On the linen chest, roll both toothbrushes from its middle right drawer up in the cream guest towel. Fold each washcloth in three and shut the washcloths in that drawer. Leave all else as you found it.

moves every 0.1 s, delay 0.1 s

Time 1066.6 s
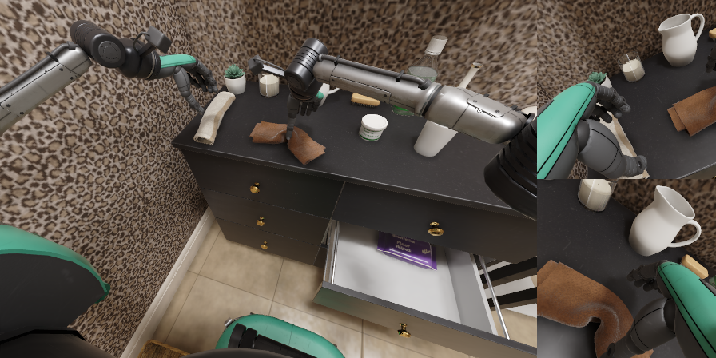C551 R515584374489599504531500595096t515488623i521606624m504606625r487607622l472604602e569535283 L461565374532594510471521407062t515492625i521415626m504415625r487414621l472412609e386545282 E518542

R504499493504500500500t500504501i500497501m501500500r500495500l500497502 L508506500499500501500t500494500i500502500m500502500
R506498491506499500500t500510502i500495501m500498500r500493500l500495503 L511508500498500502500t500498500r500502500l500502500
R507498489507499500500t500504500i500496500m500497500r500499500l500501500 L513510501497500502500t500497500r500501500
R507498488508499500500t500508500i500491500m500491500r500495500l500498501 L515511501498500502500t500501500i500499500l500500499
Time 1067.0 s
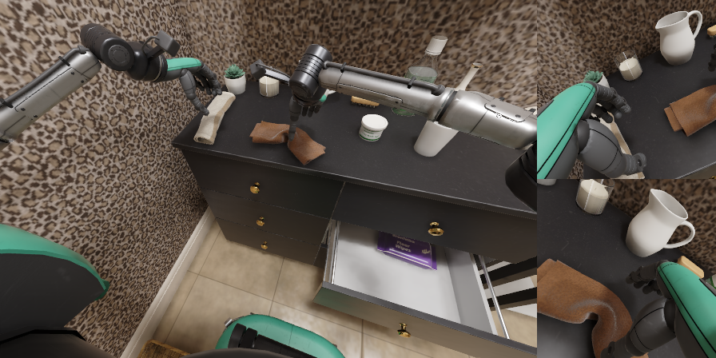C551 R516583372489599510530494595093t515494625i521601626m504604625r487600622l472600604e575535282 L464568374531595509470519406057t515488625i521416626m504416625r488415621l472413609e388549284 E518542

R506499488508499500500t500508499i500490499m500488500r500491500l500494503e520498493 L515512501498500502500i500501500r500501500l500501500
R505499489508498499500t500510500i500490500m500488500r500489500l500489504e518498493 L515512501497500502500t500501500i500500499r500502500l500502500
R505500490508498499500t500509500i500491500m500488500r500489500l500489503e516500493 L514512501497500503500t500495500i500503500m500501500
R505500490508499500500i500494500m500488500r500489500l500490502e516502492 L514511501498500503500t500498500m500503500r500502500l500502500
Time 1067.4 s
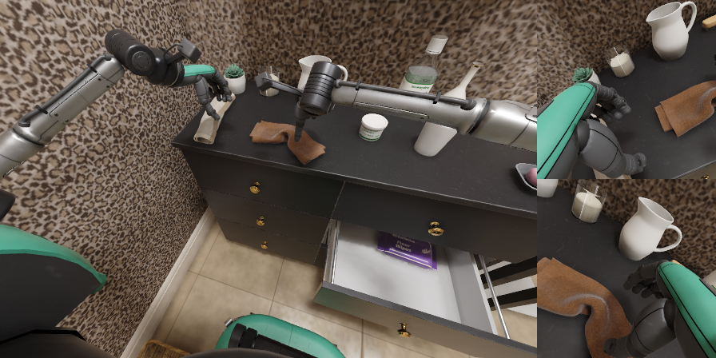C551 R519582368489597522528482594070t515505624i521588625m504591625r487591622l472593608e584534279 L470572374528596505470514406057t515489625i521417625m504416625r488417621l472415609e393554289 E518542

R505501490508499500500t500509500i500491500m500489500r500489500l500494500e513502493 L514512500498500502500t500496500m500501500
R505501491508499499500t500510500m500494500r500489500l500492500 L514512500498500502500t500501500
R504501492508499499500t500510500i500490500m500495500r500495500l500490500 L514512500498500502500t500499500i500501500m500501500r500501500
R504502492508499499500t500509500m500492500r500494500l500493500 L515512501t500494499i500504499m500502499r500502500l500501500
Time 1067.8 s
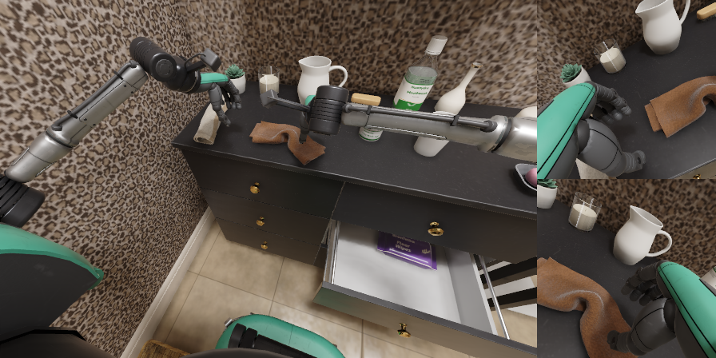C550 R521583364490594534527470592048t515515625i521578626m504578625r487578622l473582609e590536275 L476578374525597502469510405052t515485625i521419626m504418625r488418621l472417609e398558292 E518542

R504504493508499499500t500508500i500494500m500490500r500494500l500495500 L516512501499500501500t500500499i500501500m500502500
R504507493508499498500i500494500m500493500r500491500l500493500 L517512500t500501500i500501500m500502500l500501500
R503510493508499497500t500504500i500494500m500495500l500495500 L516511500499499501500l500501500
R503511494508499497500t500507500i500492500m500495500r500494500l500493500 L515512500r500501500
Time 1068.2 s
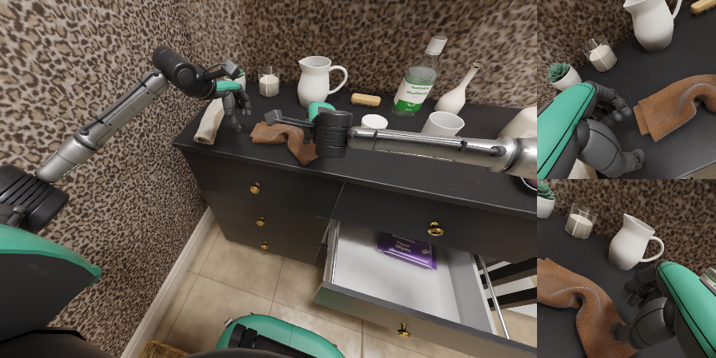C551 R523584362491589544525459588029t515525625i521570626m504568625r487569622l473573609e593538273 L482583375523597500469508405049t515484624i521421625m504420625r488420621l472418609e403562295 E518542

R502512495508499498500t500505500m500495500r500494500l500495500 L515512501t500499500m500501500l500501500
R501513495507499498500t500505500i500494500m500495500r500494500l500495500e502509498 L514513500499500501500i500501500m499500500r500501500l500501500
R500512497506499498500t500505500i500494500m500495500r500494499l500495500e500507499 L510513500t501494500i500503500m500501500r500501500
R500511498505499499500t500506500i500494500m500495500r500494499l500495500e499507499 L507514499t500499500i500501500
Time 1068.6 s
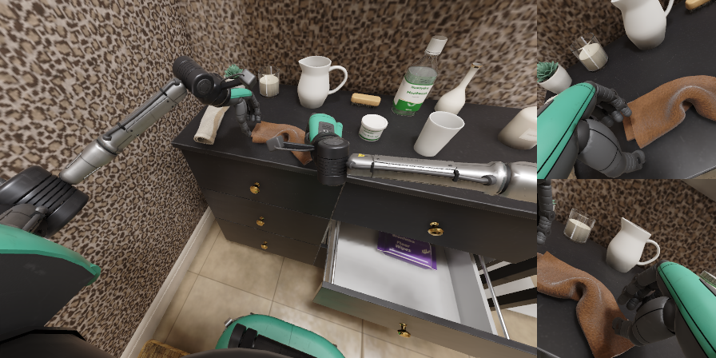C551 R524588360493584554522448583016t515531625i521562626m504563625r487562622l473565609e595542272 L488588375522598499469506405049t515485624i521421625m504421625r488421621l472419609e408565298 E518542

R500510498t500506500i500495500m500495500r500496500l500495500 L504515499
R500511498502500499500t500507497i500495498m500498499r500494500l500492500 L503517498
R500510499t500501500i500498500m500499500r500497500l500494500 L503516499
R500508500501500500500t500504500i500495500m500495500r500495500 L502514500t500501500
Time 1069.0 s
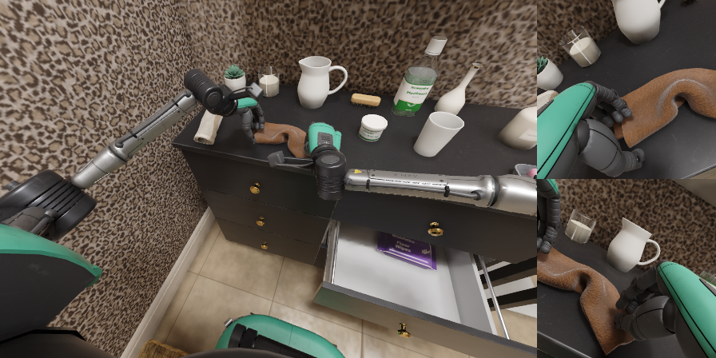C550 R524593360494581558521444580002t515538624i521555625m504557625r487555622l472558609e594546271 L490595374522598499469505405046t515483624i521423625m504422625r488421621l472419609e409567297 E518542

R501506500501500500500t500501501m500496500r500495500l500494500 L501511500
R501504499t500504500i500494499m500495500r500495500 L500507499
R501503499t500505500i500494498m500495500r500496500l500495500 L499504498
R502502499m500495500 L498503497
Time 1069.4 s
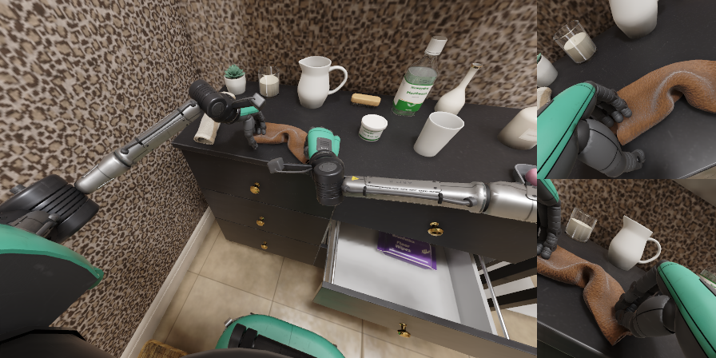C550 R524595360494580560521442579000t516542624i521552626m504553625r487550622l472551610e594547271 L491599374522598499469506405047t515484624i521423625m504422625r488421621l472419609e410569296 E518542

R504502499t499505500m500495500 L497502496
R506502498t500509496i499493497m500497498 L496502495m499501501
R507502497t502520491i498486495m500495497 L496502493
R507502497t503533484i497478490m501490494 L495502492m499502501
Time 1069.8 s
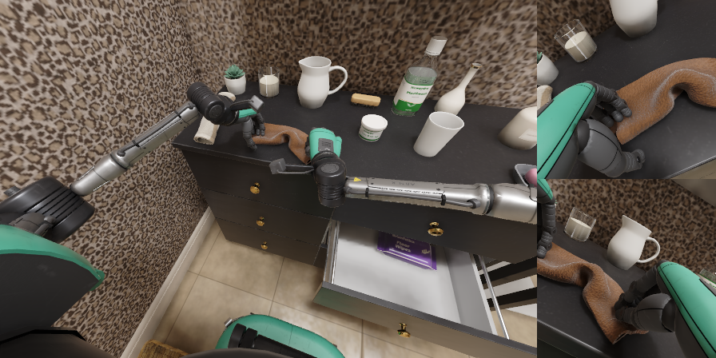C550 R525596359494580560521442579000t516544625i522552626m504549626r487548622l472549609e595548270 L490599373522598499469506405048t515484624i521422625m504421625r488421621l472419609e408569295 E518542

R507501497i496478490 L495502491
R507501497e506496497 L495502491
R507501497i497478490 L496502492
R507501497 L496502492i501501500m500502500
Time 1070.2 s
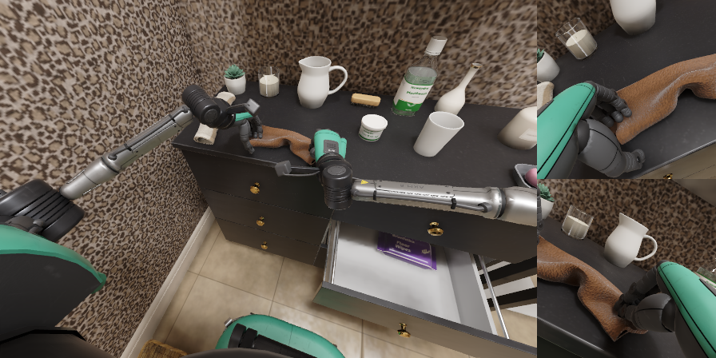C550 R528596358494580560521442579000t515548624i522552626m505548625r487548622l472549609e597547269 L488599370522598500469507405047t515484624i521422625m504421626r488422621l472419609e405568293 E518542

R507500497 L496502491
R507500496 L496502491
R507501496 L496502491m500502500e492494496
R506501496 L496502491
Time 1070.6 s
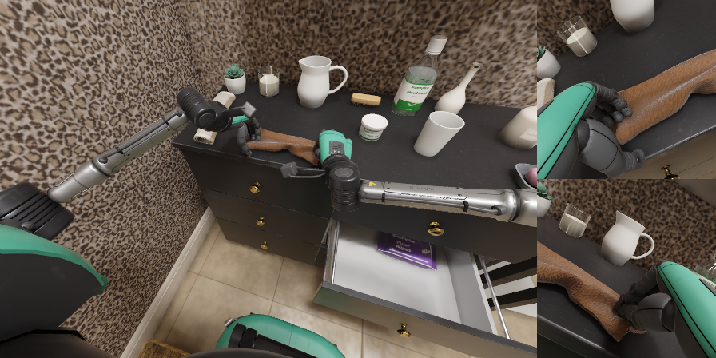C551 R530596356494580560521442579000t515548624i522552626m505548625r487548622l472549609e600546267 L487599366522598500469506405047t515484624i522423626m504422626r488422621l472419609e402567291 E518542

R505501496 L496502492
R505501497 L497503493i499500500
R504500498 L498502495
R502500499 L498502496
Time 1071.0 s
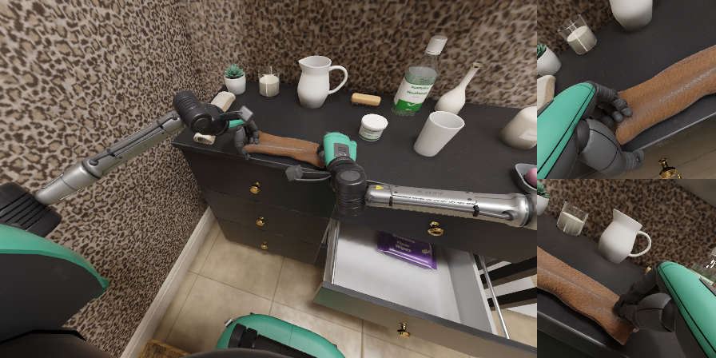C550 R533596355494580560521442579000t515548624i522552626m505548625r487548622l472549609e602546265 L485599363522598499469506405047t515484624i522423626m504422626r488422621l472419609e399565289 E518542

Lm499502499
R501500500
hold
hold
R500501499 L499502498500500501500i500499500
